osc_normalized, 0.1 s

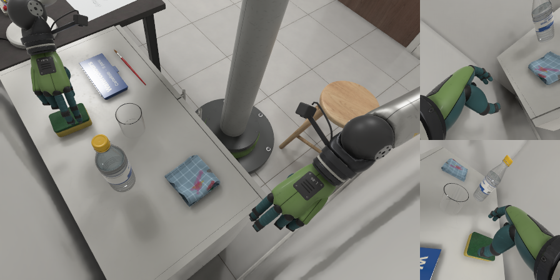R 681 -66 91, 6 12 -99, 39 91 13, 84, tips 14 -2 124, 24 96 126, 6 97 126, -9 40 66, -21 39 60. L 538 459 147, 18 -1 -98, -98 13 -18, 60, tips 15 -10 124, 24 -84 126, 6 -84 125, -10 -41 66, -21 -39 59. Camera 749 451 684, -38 -31 -87, -71 70 6

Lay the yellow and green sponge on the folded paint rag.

[0.052, -0.061, -0.034, -0.014, -0.036, 0.076, -0.75, 0.000, 0.000, 0.000, 0.000, 0.000, 0.000, 0.000, 0.000, 0.000, 0.000, 0.000, 0.000, 0.000, 0.000, 0.000, -0.031, 0.038, 0.011, 0.002, -0.014, 0.000, -0.25, 0.000, 0.000, 0.000, 0.000, 0.000, 0.000, 0.000, 0.000, 0.000, 0.000, 0.000, 0.000, 0.000, 0.000, 0.000]
